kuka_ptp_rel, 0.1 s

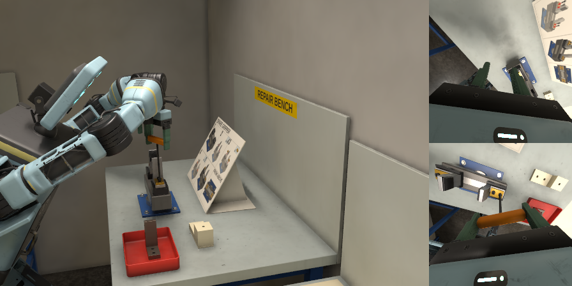R joints 146 -3 -81 65 -68 106 -147, 477 69 1135, 0 1 -100, 65 -76 -1, 89. L joints 151 70 -88 109 -68 115 -81, 411 381 1101, 0 0 -100, 82 -58 0, 46. Torso joints 364. Base. Camera 568 -1381 1546, 7 96 -28, 100 -8 -2

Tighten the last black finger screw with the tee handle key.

R: PTP_REL {A1 1.01, A2 0.03, A3 -1.56, A4 -0.15, A5 1.62, A6 -0.87, A7 12.31}
R: GRIP(79.4)
